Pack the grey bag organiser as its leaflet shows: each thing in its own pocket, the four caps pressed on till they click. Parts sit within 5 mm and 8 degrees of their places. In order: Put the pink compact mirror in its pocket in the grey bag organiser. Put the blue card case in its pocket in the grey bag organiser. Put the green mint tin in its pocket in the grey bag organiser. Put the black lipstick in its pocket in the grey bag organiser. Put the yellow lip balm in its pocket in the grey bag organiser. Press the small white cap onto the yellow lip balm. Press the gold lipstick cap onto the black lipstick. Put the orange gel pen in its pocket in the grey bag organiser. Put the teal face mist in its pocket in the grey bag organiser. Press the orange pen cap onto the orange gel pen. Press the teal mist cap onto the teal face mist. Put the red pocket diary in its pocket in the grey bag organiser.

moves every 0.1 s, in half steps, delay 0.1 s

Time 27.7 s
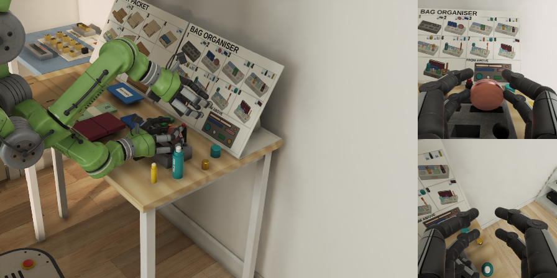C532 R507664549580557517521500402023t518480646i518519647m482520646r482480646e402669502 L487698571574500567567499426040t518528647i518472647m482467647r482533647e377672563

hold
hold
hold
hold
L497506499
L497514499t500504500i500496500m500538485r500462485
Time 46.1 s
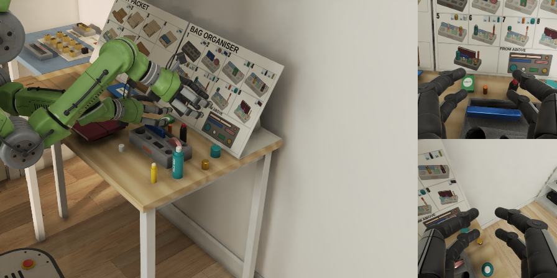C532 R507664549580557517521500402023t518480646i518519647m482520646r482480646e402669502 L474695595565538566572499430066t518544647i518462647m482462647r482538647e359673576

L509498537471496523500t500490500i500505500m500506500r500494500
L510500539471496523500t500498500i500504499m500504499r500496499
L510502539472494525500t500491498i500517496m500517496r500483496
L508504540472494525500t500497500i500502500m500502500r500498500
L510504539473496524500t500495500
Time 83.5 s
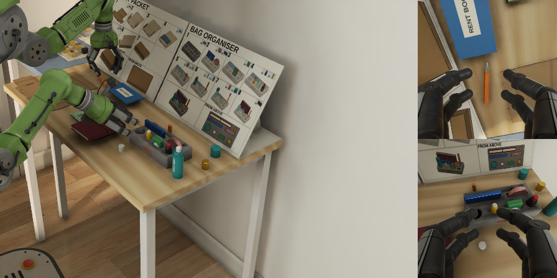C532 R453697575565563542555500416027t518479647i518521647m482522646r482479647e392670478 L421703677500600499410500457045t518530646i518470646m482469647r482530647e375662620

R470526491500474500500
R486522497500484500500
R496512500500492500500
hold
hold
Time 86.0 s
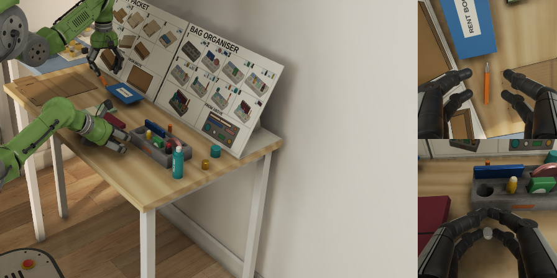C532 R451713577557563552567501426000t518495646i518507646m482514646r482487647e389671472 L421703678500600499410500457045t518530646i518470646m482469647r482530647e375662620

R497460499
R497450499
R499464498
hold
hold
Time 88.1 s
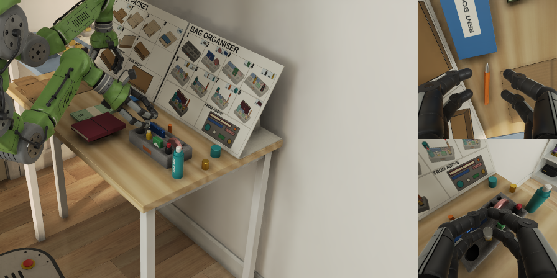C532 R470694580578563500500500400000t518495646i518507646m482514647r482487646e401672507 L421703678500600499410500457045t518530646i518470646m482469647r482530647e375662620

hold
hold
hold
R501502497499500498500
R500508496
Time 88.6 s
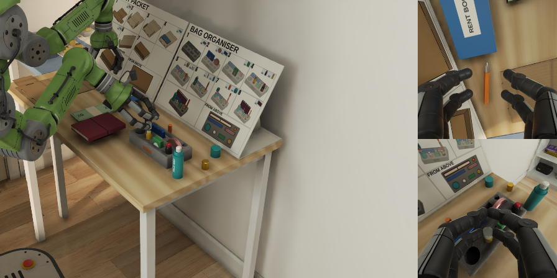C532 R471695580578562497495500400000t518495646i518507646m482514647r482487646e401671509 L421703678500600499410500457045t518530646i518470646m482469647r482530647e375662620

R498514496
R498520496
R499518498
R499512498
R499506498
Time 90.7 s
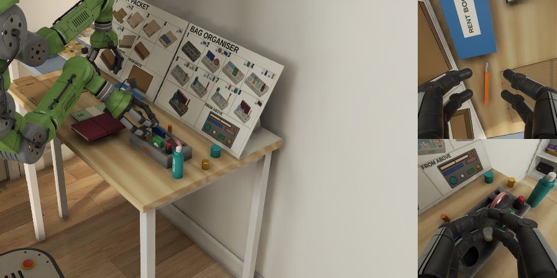C532 R471701580579562497495500400000t518496645i518506645m482513646r482488646e401673509 L421703678500600499410500457045t518530646i518470646m482469647r482530647e375662620

R498482496
R499482498
hold
hold
hold
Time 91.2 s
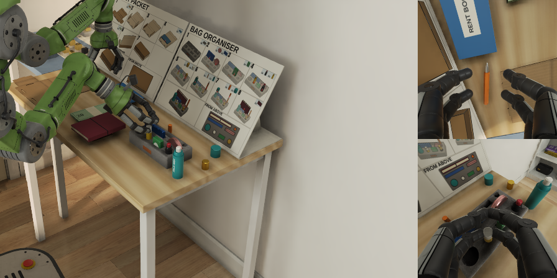C532 R471698580579562496495500400000t518496645i518506645m482513646r482488646e401672509 L421703678500600499410500457045t518530646i518470646m482469647r482530647e375662620

R499506498
R499512498t500522486i500467478
R499510498t500514491i500477486m500473486r500526486
R499504498t500497498i500497496m500492495r500507496
Rt500485501i500513501m500506500r500493500
Rt500485502i500515502m500508501r500492501
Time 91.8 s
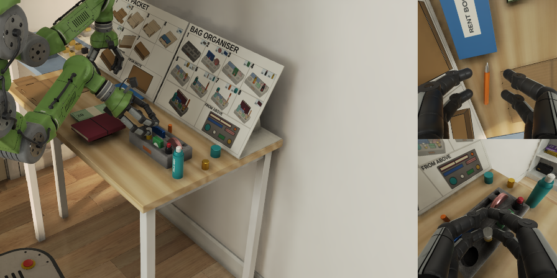C532 R471700580579562496495500400000t518494645i518505645m482513646r482487646e401673509 L421703678500600499410500457045t518530646i518470646m482469647r482530647e375662620

Rm500508501r500492501
Rm500504501r500495501
Rm500501500r500499500
hold
R499496498
R499480498
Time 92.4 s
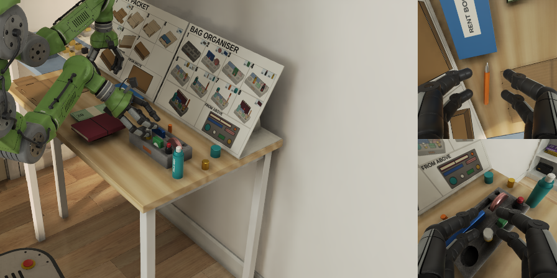C532 R471700580579562496495500400024t518480647i518520647m482521647r482479646e401673509 L421703678500600499410500457045t518530646i518470646m482469647r482530647e375662620

R502464495500502500500t500497500i500503500m500502500r500498500
R520464487500512500500i500504500m500503500r500497500
R546474476501524502500t500497500
R572486465501532502500
R589496458501534502500
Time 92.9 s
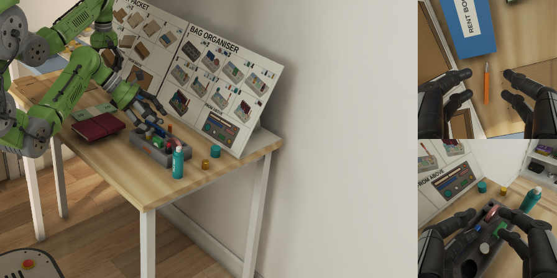C532 R478693576577562488484500401031t518476647i518524647m482524647r482477646e403671512 L421703678500600499410500457045t518530646i518470646m482469647r482530647e375662620

R595506453501532502500
R597512452501530502500
R595518453500532500500
R590524455500532500500
R569526464502526499500
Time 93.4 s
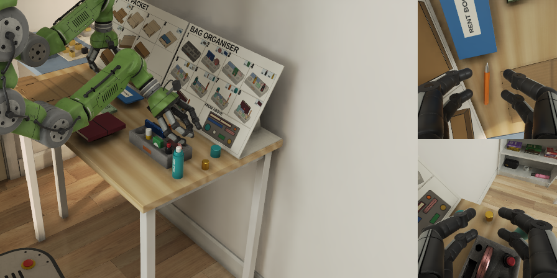C532 R502696564569564466456500410032t518476647i518524647m482524647r482476646e413668522 L421703678500600499410500457045t518530646i518470646m482469647r482530647e375662620

R545526474502518499500
R520516487500510500500
hold
hold
hold
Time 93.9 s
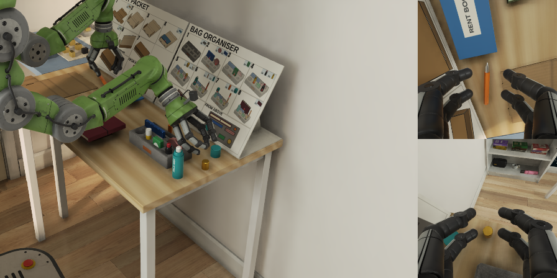C532 R511701560564564458446500416032t518476647i518524647m482524647r482476646e421667526 L421703678500600499410500457045t518530646i518470646m482469647r482530647e375662620

R499500498
R499502498
hold
hold
hold
R505518496
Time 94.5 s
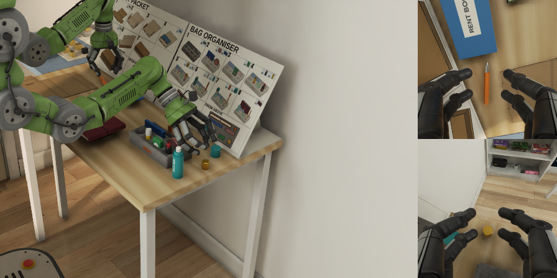C532 R510701560565564458446500416032t518476647i518524647m482524647r482476646e421667526 L421703678500600499410500457045t518530646i518470646m482469647r482530647e375662620

R509536492503500501500
R511542491
R509536492
R508530492
R506520493t500504500i500497500m500497500r500502500
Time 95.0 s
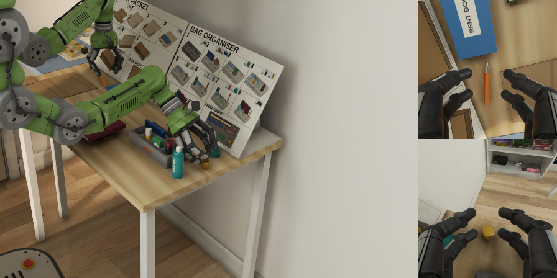C532 R513709558564565459446500416032t518476647i518524647m482524647r482476646e422669526 L421703678500600499410500457045t518530646i518470646m482469647r482530647e375662620

R503512497t500509500i500492500m500491500r500508500
R501506497t500512500i500488500m500488500r500512500
Rt500503499i500496499m500496499r500504499
Rt500505498i500492497m500491497r500508497
Rt500506497i500491496m500488495r500511495
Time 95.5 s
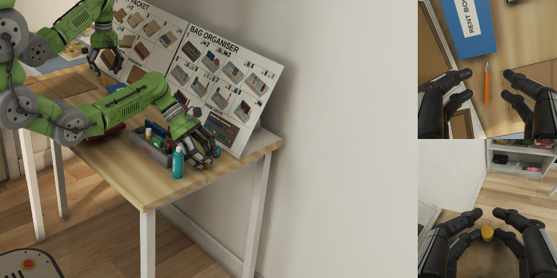C532 R514712558564565459446501416013t518486647i518515647m482517647r482483647e422669526 L421703678500600499410500457045t518530646i518470646m482469647r482530647e375662620

Ri500491497
Ri500495498r500511496
hold
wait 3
R499498498
R499490498
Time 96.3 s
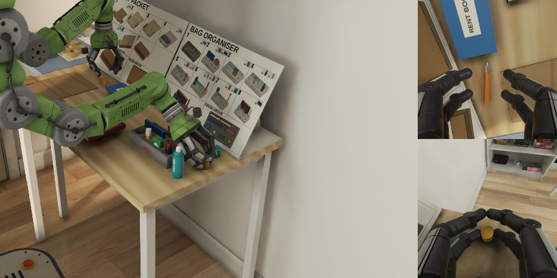C532 R514712558564565459446501416000t518492644i518506643m482516646r482483646e422669526 L421703678500600499410500457045t518530646i518470646m482469647r482530647e375662620

R499478498
R499460498
R499450498
R499464498
hold
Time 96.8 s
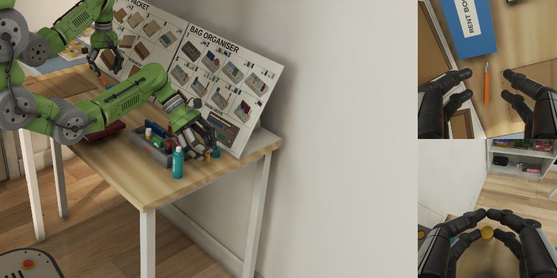C532 R514704558565565459446501416000t518492644i518506643m482516646r482483646e422668525 L421703678500600499410500457045t518530646i518470646m482469647r482530647e375662620

R499498498
hold
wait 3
R491476499500498500500
R478452501499494498500
R456438504499490498500
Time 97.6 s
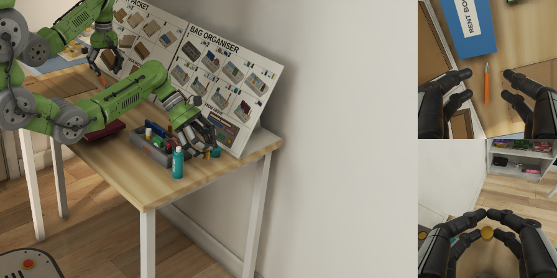C532 R513702558565565459446500416000t518492644i518507643m482516646r482483646e422667525 L421703678500600499410500457045t518530646i518470646m482469647r482530647e375662620

R434440504498484501500
R424450506498476501500
R426464505498468501500
R437482505500466500500
R448494505500466500500
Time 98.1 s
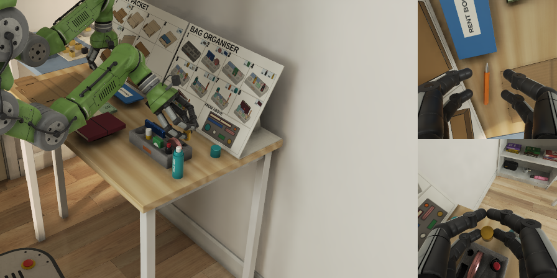C532 R498689560571564471463500407000t518492644i518507643m482516646r482483646e410668516 L421703678500600499410500457045t518530646i518470646m482469647r482530647e375662620

R459508505498466501500
R466516502498466501500
R478524499499472498500
R487524499502482499500
R495516498
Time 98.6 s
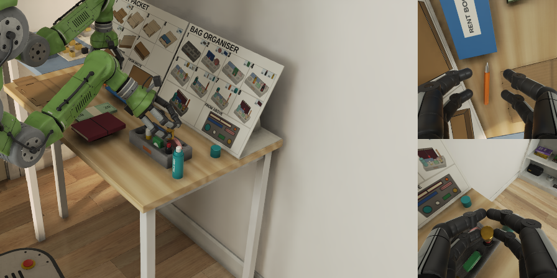C532 R488691562577564493492499400000t518492644i518507643m482516646r482483646e401672503 L421703678500600499410500457045t518530646i518470646m482469647r482530647e375662620

R499506498500496500500
hold
R499500498500500500500
hold
hold
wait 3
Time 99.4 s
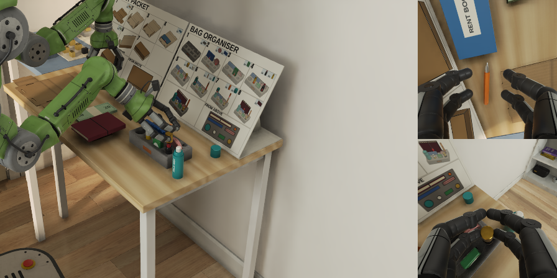C532 R487693562577564496495500400000t518492644i518507643m482516646r482483646e399672501 L421703678500600499410500457045t518530646i518470646m482469647r482530647e375662620

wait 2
R499500498
R498504496
R498512496
R499520498
R499524498
R499524498
R499514498
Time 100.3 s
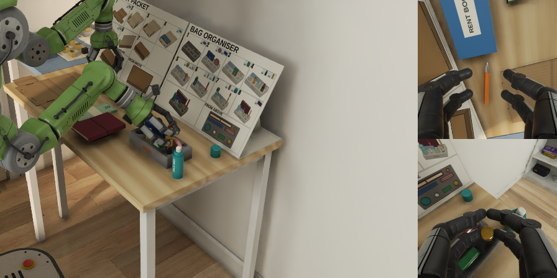C532 R487697562577564496495500400000t518492644i518507643m482516646r482483646e399673500 L421703678500600499410500457045t518530646i518470646m482469647r482530647e375662620

hold
hold
hold
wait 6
R499500498t500506497i500492496m500482492r500519492
Rt500513494i500483491m500472486r500529486
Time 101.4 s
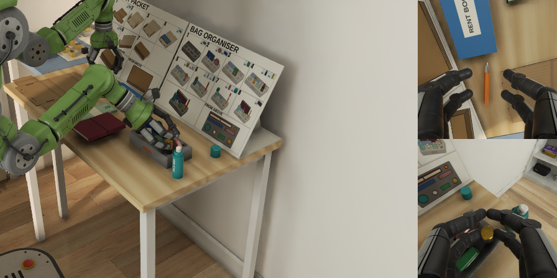C532 R487699562577564496495500400000t518492644i518506643m482515646r482483646e399673500 L421703678500600499410500457045t518530646i518470646m482469647r482530647e375662620

R499502498t500513493i500482490m500471485r500530485
R499506498m500471485
R499510498i500484491m500472485r500528485
R499512498t500510494i500485492m500472486r500528486
R497514499501500502500m500473486r500527486
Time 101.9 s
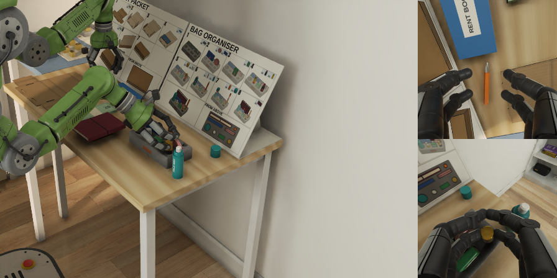C532 R487700562577563496495500400000t518494643i518504642m482515645r482484645e399674500 L421703678500600499410500457045t518530646i518470646m482469647r482530647e375662620

R497514497
R498512496t500511494i500484491m500472486r500528486
R498504496
R498496496r500529486
R499486498m500471485r500529485
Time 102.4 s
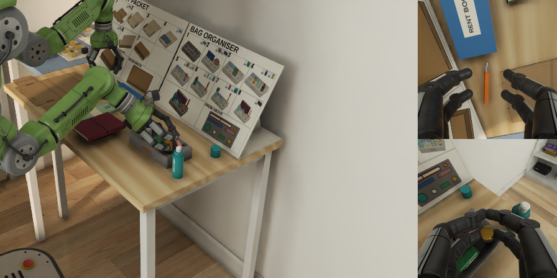C532 R487700562577564497495500400000t518494643i518504642m482515645r482484646e399674500 L421703678500600499410500457045t518530646i518470646m482469647r482530647e375662620

R499480498
R499482498m500472485r500529485
Rm500472486
hold
hold
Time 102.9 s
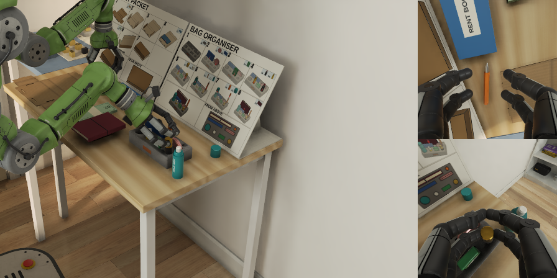C532 R487697562577564496495500400000t518494643i518504642m482515645r482484646e399673500 L421703678500600499410500457045t518530646i518470646m482469647r482530647e375662620

hold
hold
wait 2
R497508499
R499516498r500528486
R499512498t500505497i500492496m500480491r500521491
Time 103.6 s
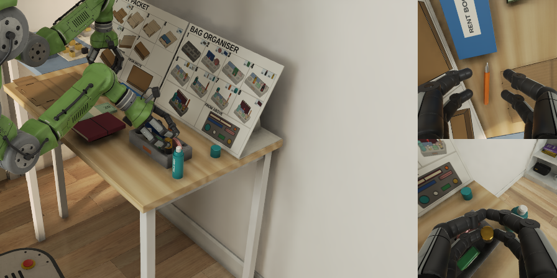C532 R487699562577564496495500400000t518494643i518504642m482515645r482484646e399673500 L421703678500600499410500457045t518530646i518470646m482469647r482530647e375662620

R499504498t500493502i500507502m500496498r500505498
Rt500485504i500517505m500507501r500494501
Rt500485503i500518505m500508501r500493501
Rm500508501r500493501
Rm500504501
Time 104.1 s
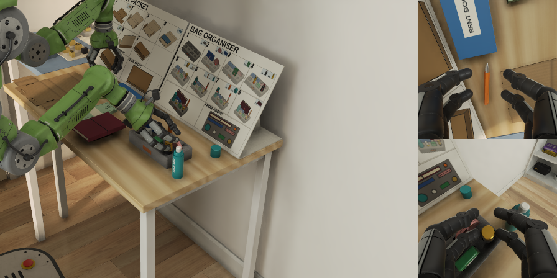C532 R487700562577564496495500400024t518479646i518520646m482521646r482479647e399673500 L421703678500600499410500457045t518530646i518470646m482469647r482530647e375662620

Rm500501500r500499500
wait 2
Lt500506502i500493502m500494502r500506502
Lt500520504i500479504m500480504r500520504
Lt500534502i500466502m500466502r500532502
Lt500535498i500467498m500465498r500535498
Li500476496m500476496r500525496
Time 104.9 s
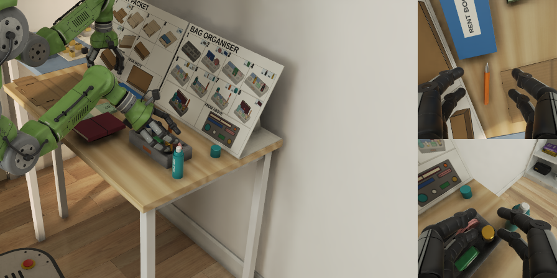C532 R487700562577564496495500400030t518477646i518523647m482523646r482477647e399673500 L421703678500600499410500457085t518551651i518450650m482450651r482549651e375662620

Lt500511497
hold
hold
R499480498 L496494491t500494500i500503500m500502500r500498500
R500460496 L494490485t500486500i500509500m500508500r500492500
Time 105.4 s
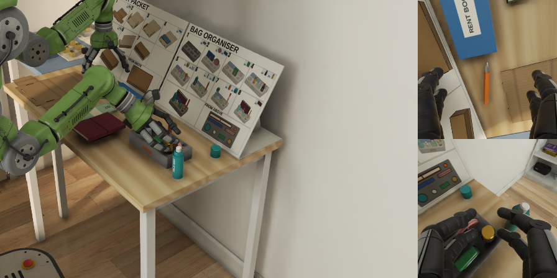C532 R487700562577564496495500400030t518477646i518523647m482523646r482477647e399673500 L421703678500600499410500457126t518575647i518426647m482427647r482573647e375662620

R513440486 L493488483i500512500m500511500r500489500
R528434473 L493488483t500491499i500511499m500511499r500490499
R546430461499500498500 L493490483t500495499i500511499m500510499r500490499
R559432451 L493496483t500496500i500512500m500511500r500490500
R566434446 L493500483t500496500i500513500m500512500r500488500
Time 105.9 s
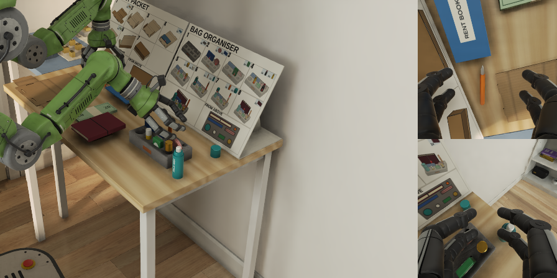C532 R493686557577564497496500400030t518477646i518523647m482523646r482477647e400671501 L420701674501600499410500457100t518558646i518442646m482441647r482559647e373663618

R570438444501500497500 L493504483t500494500i500513497m500512499r500488500
R571442441500500496500 L493506483t500492500i500512492m500512495r500489496
R572446439 L494506487t500492500i500513486m500512489r500488490
R574450438499502494500 L499510498t500492499i500512488m500513486r500487485
R574456438499502494500 L505518511501500502500t500491495i500511492m500511489r500489488e505500507
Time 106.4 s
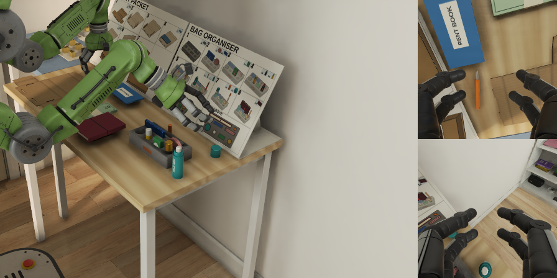C532 R511670543578563497496500400030t518477646i518523647m482523646r482477647e407667505 L418702670501600499410500457069t518549646i518463638m482461641r482540643e371664615

R576462435499500494500 L506522519t500491491i500510497m500510494r500490493e507496510
R575472435499500494500 L508522518t500490488i500509499m500509498r500490498
R557494450499500492500 L504520515t500489489m500511499r500489499
R536512467 L504514515t500491493i500505500m500505500r500495500
R515516485500500496500 L503510512t500492497i500504500m500505500r500495500
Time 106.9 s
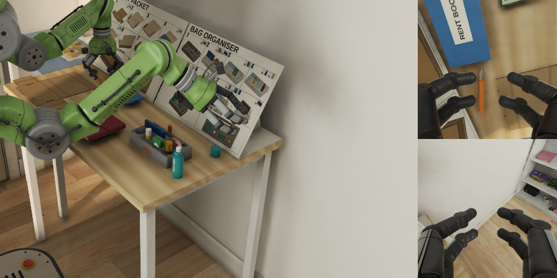C532 R530662527581559496495500400030t518477646i518523647m482523646r482477647e418665506 L420708674499600499410499457038t518532634i518478631m482477630r482523631e373664617

R504504494 L502510510t500493499r500497500
L502508510t500494500
L504508509t500495500
L502504506t500495500
Lt500499499i500502499m500502499r500498499
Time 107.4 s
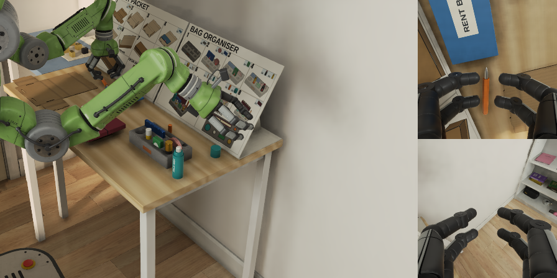C532 R533664525582557496496500400030t518477646i518523647m482523646r482477647e418666506 L421711678499600499410499457023t518521631i518482631m482482630r482518630e374664619

Lt500497498i500506497m500506497r500494497
Lt500499500i500501500m500501500r500499500
Lt500497499i500503499m500503499r500497499
Lt500500501i500497502m500497502r500503502
L499508498t500500501
L499524498502500499500i500497501
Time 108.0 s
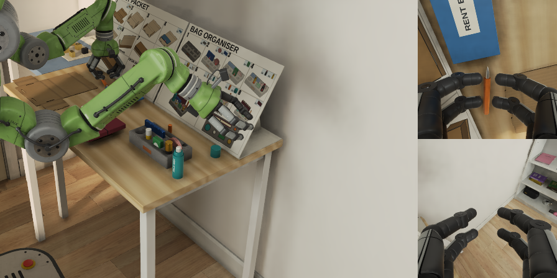C532 R533664525582557496495500400030t518477646i518523647m482523646r482477647e418666506 L422711678500600500410500457016t518517629i518485629m482486629r482515629e374664619

L498536501
L498538501
L497530499
L499522498
L499514498t500494500i500505500m500505500r500495500
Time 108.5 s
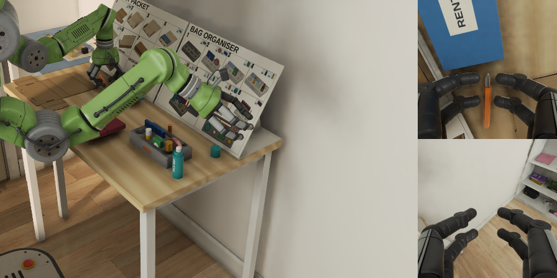C532 R533664525582557496495500400030t518477646i518523647m482523646r482477647e418666506 L421719678500600500410500457019t518518631i518483631m482483631r482517631e373666618

L499508498
Lt500495500i500505500m500505500r500495500
L497500499t500497500i500505500m500505500r500495500
Lt500497500i500505500m500501500r500500499
Lt500497500i500505500m500500499r500501500
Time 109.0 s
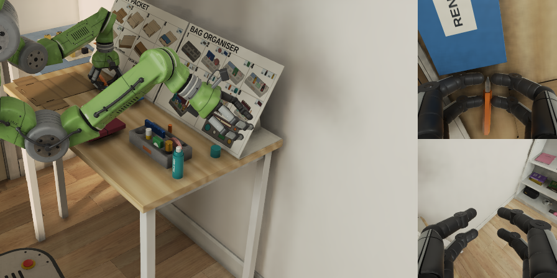C532 R533664525582557496495500400030t518477646i518523647m482523646r482477647e418666506 L422722678500600500410500457007t518511631i518488631m482488631r482513631e373667618

Lt500496500i500505500m500500499
Lt500496500i500505500
Lt500500499i500502499m500503499r500497499
Lt500499497i500505496m500506497r500494496
Lt500497496i500508494m500509495r500491495
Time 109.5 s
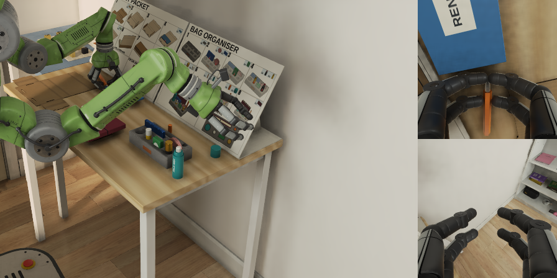C532 R533664525582557496495500400030t518477646i518523647m482523646r482477647e418666506 L422721678500600500410500457000t518508631i518493631m482487631r482514631e373667618

Lt500496497m500508496
L500496500i500506497
L500490500
L499484498t500498499i500503498m500505498r500494498
L499482498t500499500i500502499m500503499r500496499
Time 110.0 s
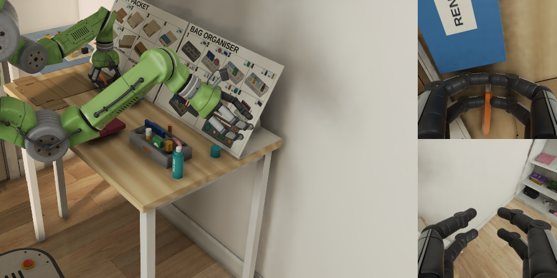C532 R533664525582557496495500400030t518477646i518523647m482523646r482477647e418666506 L422721678500600501410500457000t518508629i518495629m482489630r482512629e373667618

L499474498
L499466498
L499470498m500504498
L497484499
hold
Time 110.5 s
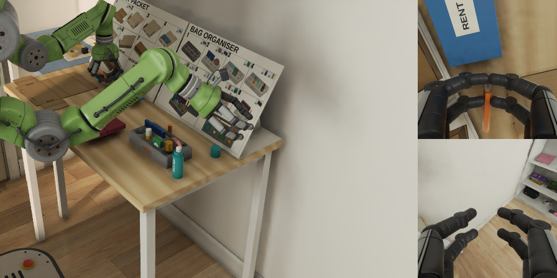C532 R533664525582557496495500400030t518477646i518523647m482523646r482477647e418666506 L422714678500600501410500457000t518508629i518494630m482489630r482511630e374665618

hold
hold
L499460498
L499428498500508500500
L499438498500546500500
L497476499500588500500
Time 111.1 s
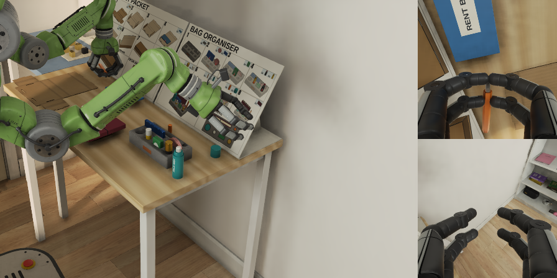C532 R533664525582557496495500400030t518477646i518523647m482523646r482477647e418666506 L422707678500600501409500459000t518508629i518494630m482489630r482511630e374663619

L497496499500610500500r500496498
L500498500500614500500i500503497m500505497r500495497
L500498500501614502500t500498499i500504497m500506497r500494497
L499498498501614502500i500505497
L499498498500612500500m500507496r500493496
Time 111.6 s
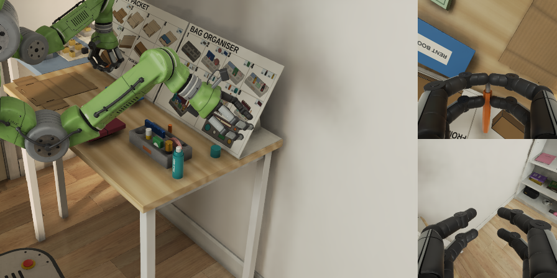C532 R533664525582557496495500400030t518477646i518523647m482523646r482477647e418666506 L422704678500600501412500547000t518508629i518494630m482489630r482511630e374660619

L499498498500612500500
L497498499501614502500
L499498498500614500500
L499498498500614500500
L497498499502614499500
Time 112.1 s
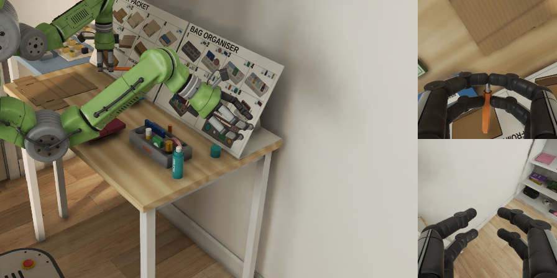C532 R533664525582557496495500400030t518477646i518523647m482523646r482477647e418666506 L422704678500600500495500600000t518508629i518495630m482489630r482511630e374656619

L497498499502614499500
L497498499500614500500
L499498498500612500500
L499496498503606501500
L501490493511568504500
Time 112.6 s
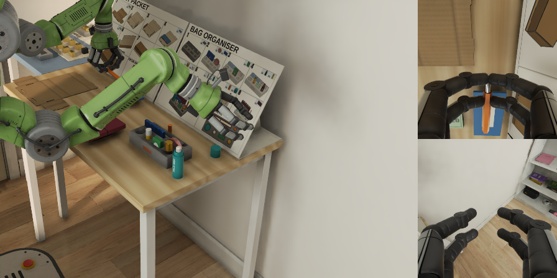C532 R533664525582557496495500400030t518477646i518523647m482523646r482477647e418666506 L422704678500600500583500556000t518508629i518495630m482489630r482511630e373653618

L506482489520528507500
L511478480528506510500
L515476474535502511500
L519476468539504509500
L522478465539504509500
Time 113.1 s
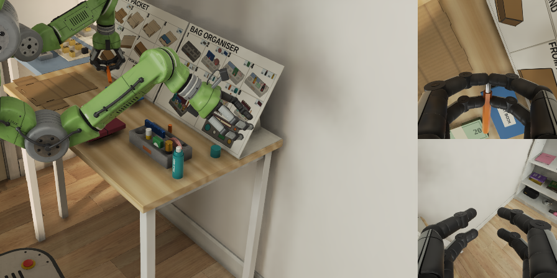C532 R533664525582557496495500400030t518477646i518523647m482523646r482477647e418666506 L424700675495598520596500527000t518508629i518495630m482489630r482511630e373654610

L524482459537504510500
L527482456537504510500
L530482452539506509500
L532482452539506509500
L534484446539506509500e500508459
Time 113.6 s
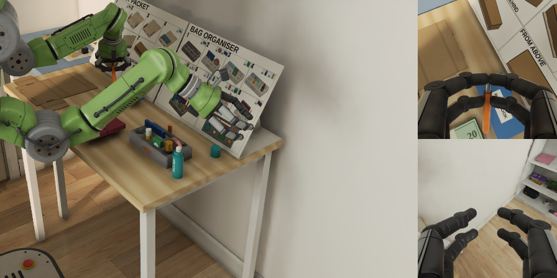C532 R533664525582557496495500400030t518477646i518523647m482523646r482477647e418666506 L430695665489585552597499523000t518508629i518495630m482489630r482511630e372659596

Re503504501 L537486443538508508500e501506462
L539486440538510508500
L539486438537512506500
R498498501 L542484436538514503500
L544488431537516504500
